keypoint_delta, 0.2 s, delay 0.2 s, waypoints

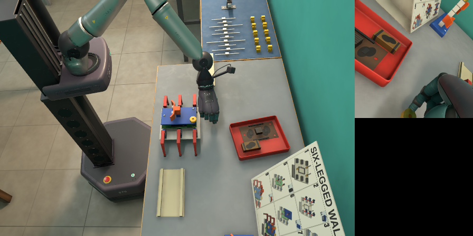R 36 932 648, 0 100 0, 12 0 -99, 9, tips 15 29 124, 16 62 126, 7 44 65, -10 41 57, -21 40 52. Base. Camera 972, -9 81 58, 99 12 0

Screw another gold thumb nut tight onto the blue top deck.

R458423502501500492499500510t501512496i501489496m500500498r500501499l500500499 B500501500
